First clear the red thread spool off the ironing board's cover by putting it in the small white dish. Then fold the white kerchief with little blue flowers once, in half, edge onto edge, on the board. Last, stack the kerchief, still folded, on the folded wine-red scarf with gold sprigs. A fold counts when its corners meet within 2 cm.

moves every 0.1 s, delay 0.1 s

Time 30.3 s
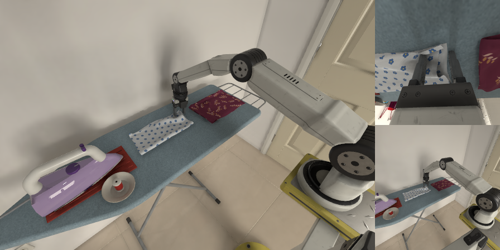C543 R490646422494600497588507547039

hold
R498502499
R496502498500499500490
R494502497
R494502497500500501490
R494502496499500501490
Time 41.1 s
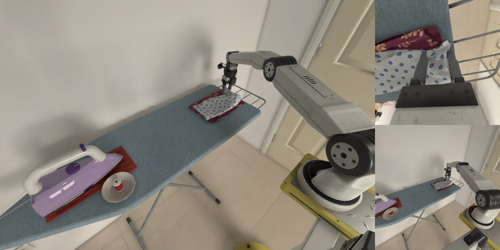C543 R557638468499600506585498553036

R498462491500498500511
R493467479499497500500
R489473470498497500509
R486474462497496499500
R484474457497495499509
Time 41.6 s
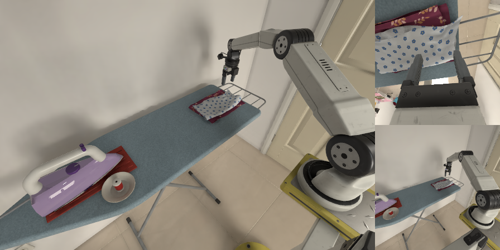C543 R554622459499600505583498556055

R483475455497494499500
R484476456497495499504
R487481464498496499500
R491486474498497500500
R494493486
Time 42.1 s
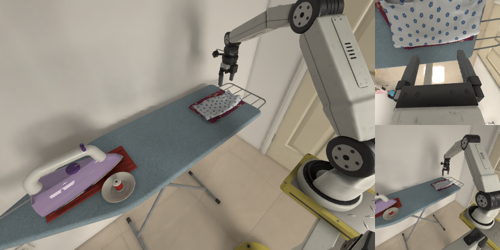C543 R546610438500600501577499564068

R498497495
hold
hold
R508503507500496500500
R517506515500493500500
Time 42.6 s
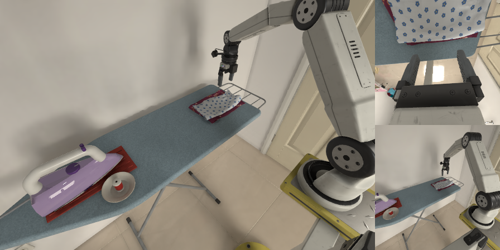C543 R546609435500600500576500565068

R528509523500489500500
R534510528500486500500
R538511531500484500500
R538512533500484500500
R539513533500484500500
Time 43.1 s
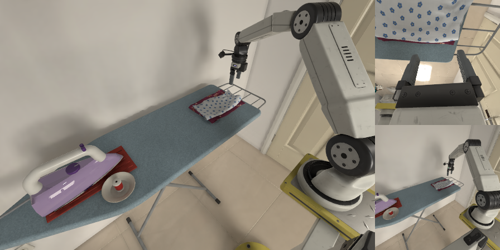C543 R562613449500600500559501580068

R539513533501484499500
R539515532503483499500
R538517532504483499500
R537520531505484498500
R535521529507484498500
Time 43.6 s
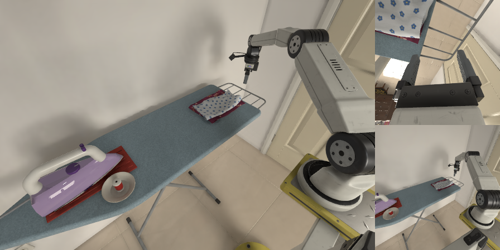C543 R582621466501600503533497594068

R532522526509485498500
R528521523509487499500
R521517518507490499500
R514511512505493500500
R507505507503496500500
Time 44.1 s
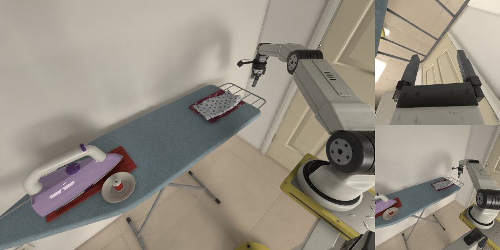C543 R596631477501599516510484598068

R502502502
hold
hold
hold
R494500500500504501496
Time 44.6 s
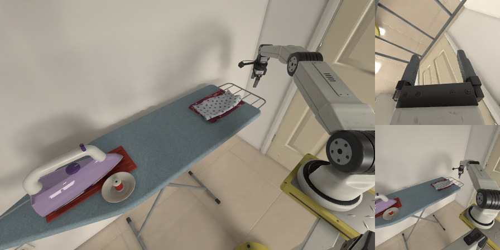C543 R597632478500598518508482598068

R487500499499509501489
R480500498499513502500
R477501497499516503493
R476501497499517504500
R474501497499517504492
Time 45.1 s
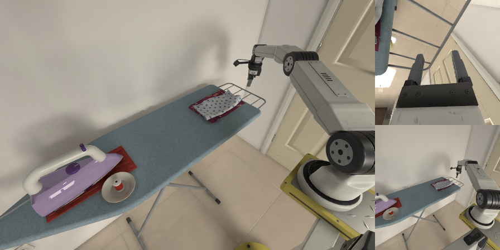C543 R589633477500599517529484594050

R474501498499518504500
R474501498499518504493
R475501497500518504500
R474501497500517504493
R474501498500517504500
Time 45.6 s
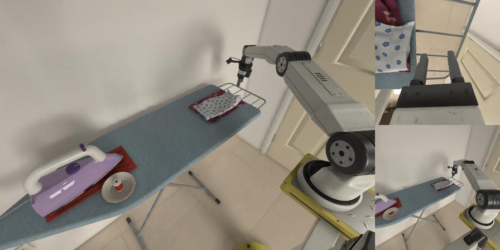C543 R575633476498599516558488581028

R475503498500517504496
R479511498501514503500
R484520497501510502500
R492524498500505501500
R497522499
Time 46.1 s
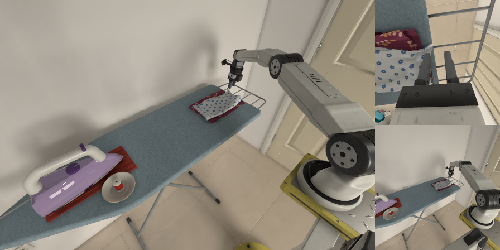C543 R565639475497598517576491564024

R499517499
R500511499500500500500
R500505500
hold
R500502500
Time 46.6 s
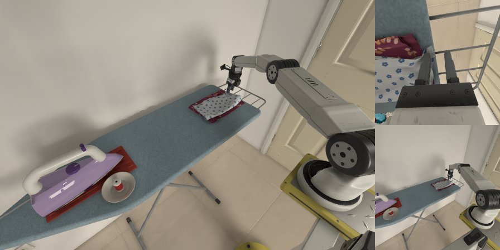C543 R564645475497598517577491564024

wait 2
R502502497
R505502494
R506502492
R506502492
hold
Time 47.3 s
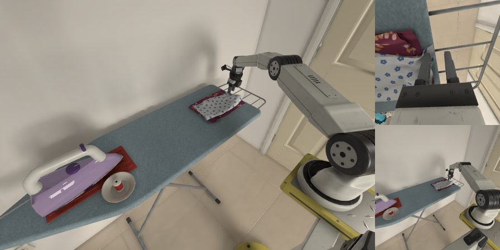C543 R566645473497598517577491564024

hold
hold
R502501497
R504500496
R505500495
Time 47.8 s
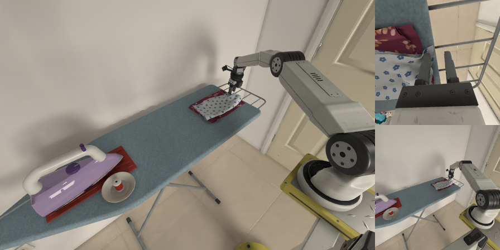C543 R566645472497598517577491564024

R504500495
hold
hold
hold
R501498500
R501496500
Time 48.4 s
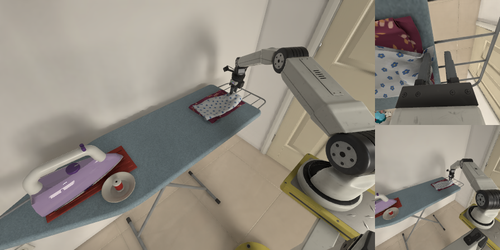C543 R568645470497599517577491564024

R500496500
hold
hold
hold
R500492501
R500484502500500500504
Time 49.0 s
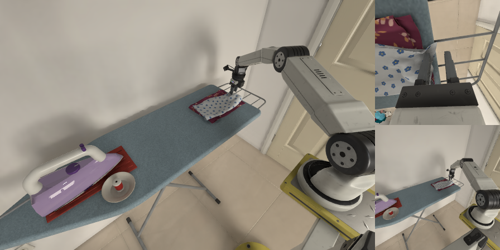C543 R568643470497599517577491564024

R502479504
R506481506500500500515
R513484510
R518489513500500500508
R518493513
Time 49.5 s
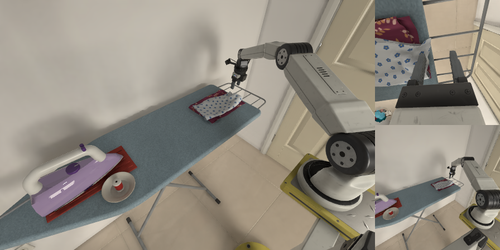C543 R571635472497598517577491564042

R515495510
R508497506
hold
hold
hold
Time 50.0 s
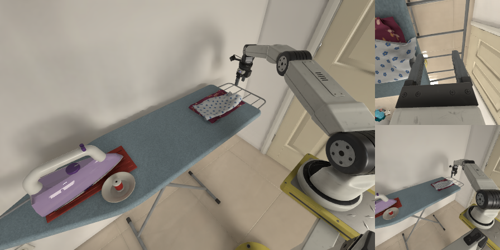C543 R577632477497599517576491564050

R499501500500496500500
R498502500499491499500
R498502499499487498500
R497502498499483498500
R496503498499481498500
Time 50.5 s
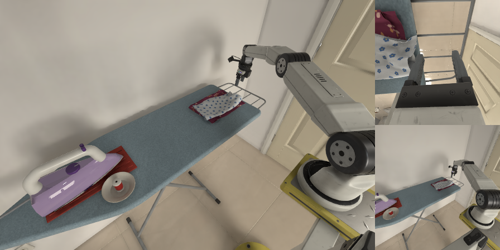C543 R576633476497599516567491574050

R496504499498481497497
R496503499499481497497
R496502499499481498500
R496503498499480498500
R496504498499480497500
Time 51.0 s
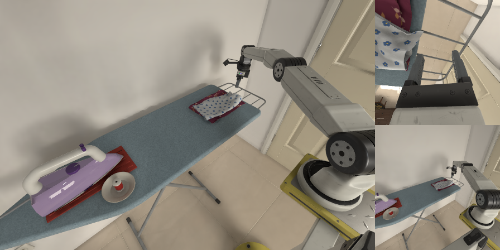C543 R574634476496599512537490592047

R496503498500481497500
R496503499500481497500
R497502499500481497500
R497503499500481497500
R497502499501481497500
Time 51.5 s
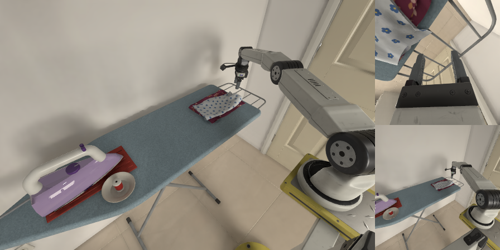C543 R572636475498599510502490599047

R496503499501481497500
R496502499501481498500
R497503499501481498497
R497502500501481498500
R496503499501481497500
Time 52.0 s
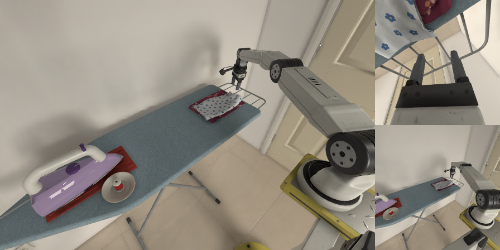C543 R570637475498599512467488594044

R496503499501481498500
R496502499502482498500
R498502500502486499500
R498501500501490499500
hold
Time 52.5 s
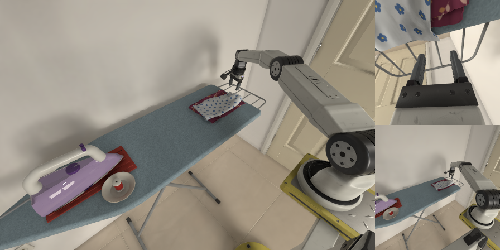C543 R569638474498599514441488580044

hold
R500501500500500500500
hold
hold
R496504496499499496503
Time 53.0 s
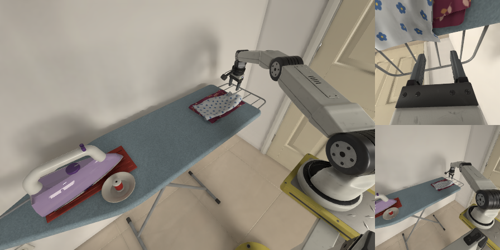C543 R568639474498599514438488578044

R492509492497498493504
R492514493497498494500
R496516497499498496500
R498514499
R499510500
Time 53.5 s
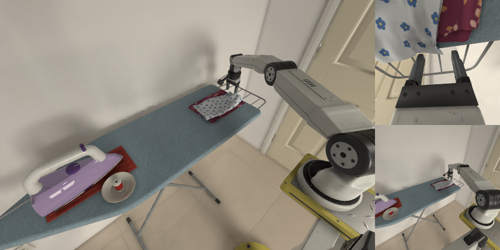C543 R566645472506599511435496576048

R500505500
hold
hold
R500504500500500500460
R500504500500500500460
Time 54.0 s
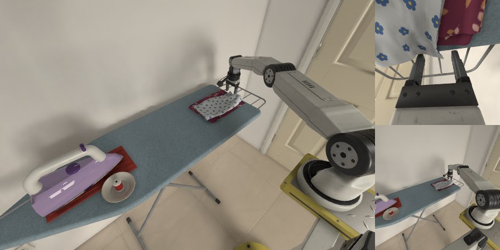C543 R566645472506599511435496576046

R500503500500501501465
hold
hold
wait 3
R498499500
R497495502
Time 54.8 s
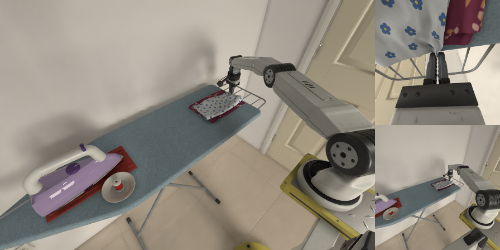C543 R566646472506599511436495576003

R494495506502499502500
R491497508505499504500
R489499509505500504500
R490499508504500504500
R494500505
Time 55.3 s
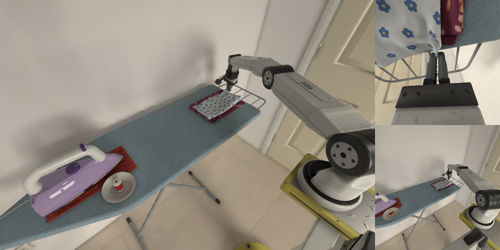C543 R562644475501599516436489576003

R498499502502500501500
hold
hold
hold
R500503500
